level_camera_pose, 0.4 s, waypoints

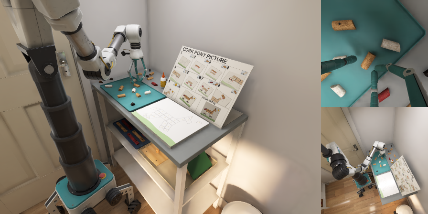R -140 489 1073, 2 100 0, 62 -1 79, 31, tips 0 -52 199, 6 3 200, -6 3 200. Base. Camera 532, 0 55 84, 100 0 0
R465622518502600500562499579031t500500500i500500500m500500500 B500500500

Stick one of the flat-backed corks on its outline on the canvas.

R464624518500600500563500578031
